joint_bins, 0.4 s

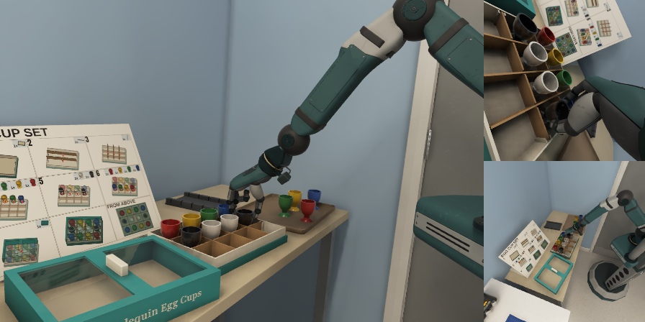R joints -53 40 105 -4 -22, 423 478 61, 23 -8 -97, 33 94 0, 23, tips 16 20 124, 16 71 125, 6 45 63. Torso joints 618. Base. Camera -521 615 354, 98 -13 -16, -12 -99 6

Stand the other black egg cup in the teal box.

128 128 128 128 128 75 126 114 130 126 142 130 128 128 128 128 128 128 128
